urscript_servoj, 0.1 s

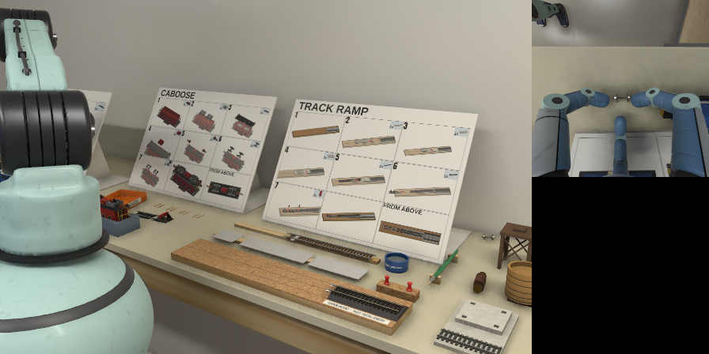R joints -64 63 61 -5 54 6, 278 593 8, 1 0 -100, 48 88 1, 34, tips 0 -25 133, 22 12 133, -21 12 133. Torso joints 315. Base. Camera -399 -697 451, 76 58 -29, 60 -80 -2
servoj([-1.1170, 1.0909, 1.0662, -0.0957, 0.9446, 0.1025])
rq_move(194)
set_thumb([0.000, -0.025, 0.133])
set_index([0.022, 0.012, 0.133])
set_middle([-0.021, 0.012, 0.133])
set_torso([0.315])
set_base([0.000, 0.000, 0.0000])

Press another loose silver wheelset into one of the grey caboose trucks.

rq_move(211)
set_thumb([0.000, -0.019, 0.133])
set_index([0.018, 0.010, 0.132])
set_middle([-0.017, 0.010, 0.133])
